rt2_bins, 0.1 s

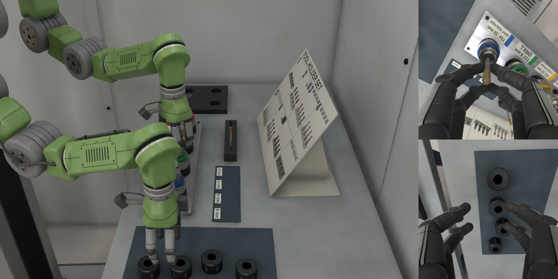R 431 -357 117, 0 0 -100, 6 100 0, 52, tips 18 -34 147, 18 34 147, -18 34 147, -18 -34 147. L 444 -72 175, 0 0 -100, -52 86 0, 5, tips 18 9 146, 18 -12 146, -18 -4 146, -18 7 146. Base. Camera 532 -1003 812, 0 83 -55, 100 -1 -3

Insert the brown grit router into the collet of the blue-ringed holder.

0 128 128 128 128 128 128 150 128 128 128 128 128 128 128 128 128 128 128 128 128 128 122 128 128 128 255 128 129 129 128 127 129 128 127 129 128 129 129 128 128 128
